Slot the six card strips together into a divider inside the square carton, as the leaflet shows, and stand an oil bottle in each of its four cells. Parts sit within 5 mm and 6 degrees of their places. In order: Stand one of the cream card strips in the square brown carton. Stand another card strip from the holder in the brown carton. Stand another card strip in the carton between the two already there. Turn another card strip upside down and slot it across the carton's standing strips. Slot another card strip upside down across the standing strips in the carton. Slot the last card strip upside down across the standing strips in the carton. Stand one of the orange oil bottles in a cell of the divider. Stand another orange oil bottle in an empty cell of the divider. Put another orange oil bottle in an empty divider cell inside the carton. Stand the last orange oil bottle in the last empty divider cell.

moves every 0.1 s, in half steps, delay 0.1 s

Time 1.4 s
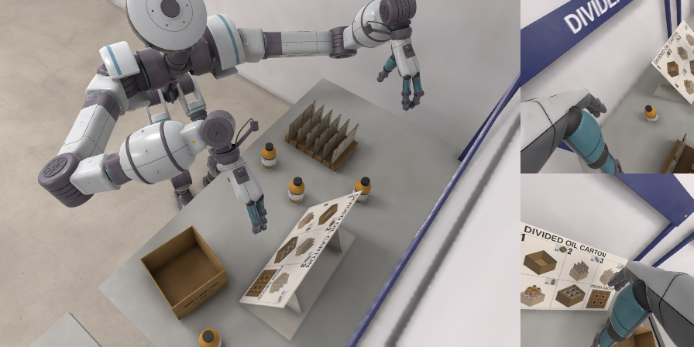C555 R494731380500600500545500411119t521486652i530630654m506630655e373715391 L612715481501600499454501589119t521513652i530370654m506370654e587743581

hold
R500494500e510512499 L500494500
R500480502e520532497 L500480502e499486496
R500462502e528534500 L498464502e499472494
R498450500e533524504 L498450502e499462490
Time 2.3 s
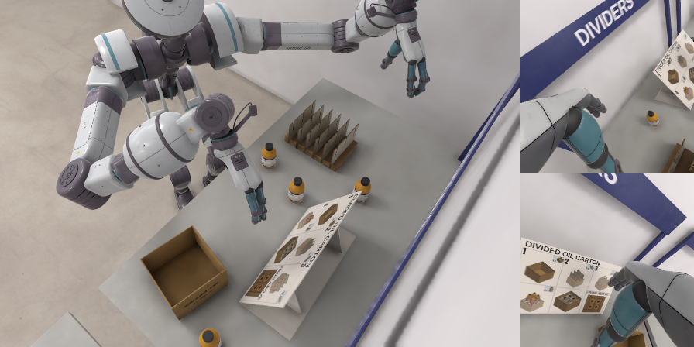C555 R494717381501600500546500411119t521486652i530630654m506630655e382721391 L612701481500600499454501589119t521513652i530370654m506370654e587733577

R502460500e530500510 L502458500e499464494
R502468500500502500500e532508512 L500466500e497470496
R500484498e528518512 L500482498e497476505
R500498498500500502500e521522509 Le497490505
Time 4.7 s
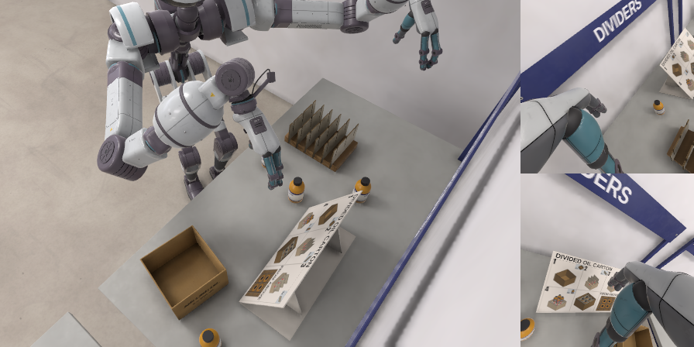C555 R505709402500600500545500411119t521486652i530630654m506630655e401724417 L624693503501600499454501589119t521513652i530370654m506370654e598724598

hold
hold
hold
hold
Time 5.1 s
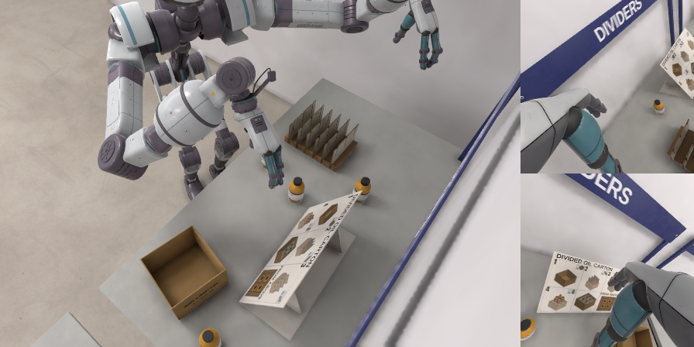C555 R505709403500600500545500411119t521486652i530630654m506630655e402724417 L624693503501600499454501589119t521513652i530370654m506370654e598724598

hold
Ri501500500
Ri502500500m502500500
Ri503500500m503500500
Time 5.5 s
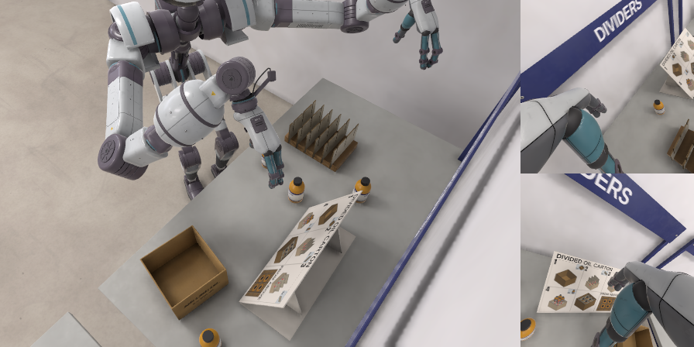C555 R505709403500600500545500411119t521486652i530629654m506630655e402724417 L624693503501600499454501589119t521513652i530370654m506370654e598724598

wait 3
Ri501500500
hold
R507506509t500503501i501494501m500497500e502494500
R523514523500496500500t500506501i500490501m500493500e500486498
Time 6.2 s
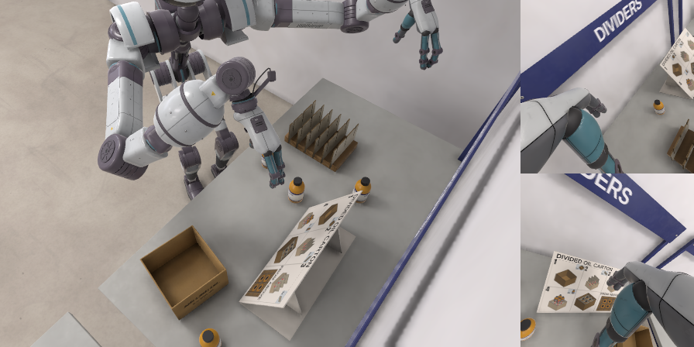C555 R505709403500600500545500411119t521486652i534629654m509630655e402724417 L624693503501600499454501589119t521513652i530370654m506370654e598724598

R542524541500494500500t500510501i500488500m500490500e497470496
R558534557498492498500t500511501i500489500m500489500e499456496
R568540569498490498500t500511500i500490500m500489500e506444497
R571546573500488498500t500511500i500490500m500489500e527460502
